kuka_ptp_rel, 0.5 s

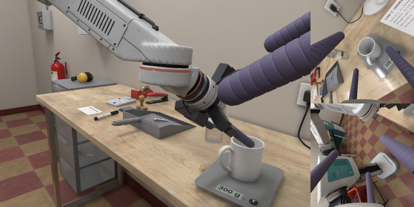R joints 142 78 61 119 130 84 -66, 438 -175 372, -7 82 -57, 98 -6 -21, 116. L joints 121 17 52 103 32 59 58, 744 -16 179, 82 -12 -56, -41 -82 -41, 116. Torso joints 755. Camera 278 -269 358, 63 72 -28, 76 -65 3

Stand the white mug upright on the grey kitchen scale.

R: PTP_REL {A1 0.03, A2 0.04, A3 0.02, A4 0.07, A5 -0.02, A6 -0.01, A7 0.05}
L: PTP_REL {A1 0.72, A2 0.37, A3 0.14, A4 0.98, A5 0.22, A6 0.46, A7 -0.10}
